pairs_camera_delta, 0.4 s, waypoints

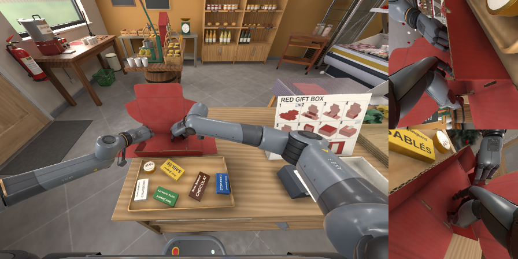R -63 42 702, 11 39 91, -99 14 6, 24, tips 17 36 124, 29 105 124, 6 49 114, -15 79 121. L -255 25 685, -20 -8 98, -92 37 -15, 35, tips 17 -7 122, 26 -74 125, 6 -44 74, -13 -40 66. Base. Head 0 46. Camera 1381, 0 -70 -72

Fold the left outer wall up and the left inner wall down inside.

R: position x=+0 y=+6 z=+7 rotation rx=+0.0 ry=+1.3 rz=-0.9 grip=-15 thumb thumb_x=-1 thumb_y=+12 thumb_z=-4 index index_x=+0 index_y=+1 index_z=+0 middle middle_x=+0 middle_y=-9 middle_z=-8 ring ring_x=+0 ring_y=+0 ring_z=+0 | L: position x=-6 y=-19 z=-18 rotation rx=+0.0 ry=+0.0 rz=-0.1 grip=-10 thumb thumb_x=+0 thumb_y=-11 thumb_z=+2 index index_x=+0 index_y=+0 index_z=+0 middle middle_x=+0 middle_y=+0 middle_z=+0 ring ring_x=+0 ring_y=+0 ring_z=+0 | base forward=+0 left=+0 turn_left=+0.0
